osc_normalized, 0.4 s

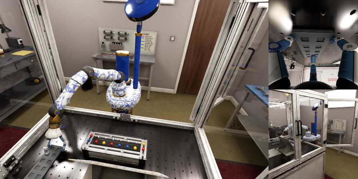R 681 -313 879, 46 -3 -89, 50 83 23, 89, tips 0 -62 146, 47 31 147, -35 20 145. Base. Camera 1169 209 1682, -85 -5 -52, -9 100 5

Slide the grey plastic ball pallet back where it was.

[0.290, -0.045, 0.023, -0.006, -0.186, 0.003, -0.10, 0.000, -0.063, 0.001, 0.082, 0.046, 0.013, -0.072, 0.043, 0.012, 0.000, 0.000, 0.000]
